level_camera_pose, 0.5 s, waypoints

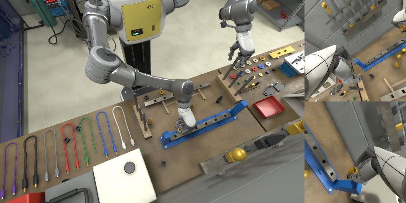R 142 745 236, -33 91 -24, 61 1 -79, 13, tips 15 30 134, 17 70 136, 7 48 68, -11 46 60. L 412 580 537, 0 100 0, -38 0 93, 24, tips 14 -22 134, 16 -79 135, 7 -47 80, -11 -44 71. Base. Camera 1727, 0 88 47, 100 0 0
R536686309467591476561501421013t500500500i500500500m500500500r500500500 L603645384500600500462500593024t500500500i500500500m500500500r500500500 B500500500

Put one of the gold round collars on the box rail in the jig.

R548708315470591473568500426000t501513497i501489497m500500501r500499500 Lm500499500
